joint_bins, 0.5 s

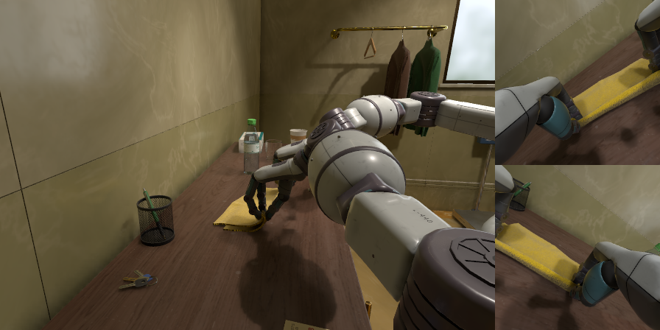R joints 134 3 -94 94 -125 61 -113, 723 345 45, 14 10 -98, 80 58 18, 0, tips 22 42 153, 32 61 155, 7 61 153. L joints -32 84 76 134 48 -82 74, 590 521 46, 15 10 -98, -80 -58 -18, 0, tips 13 -49 151, 26 -65 155, 5 -71 154. Torso joints 278. Camera 22 978 387, 79 -55 -28, -57 -82 0

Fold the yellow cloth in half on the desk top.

127 133 126 142 122 131 137 0 126 109 135 130 148 134 127 141 131 128 123 125 139 124 125 134 0 126 149 136 128 109 134 128 118 131 128
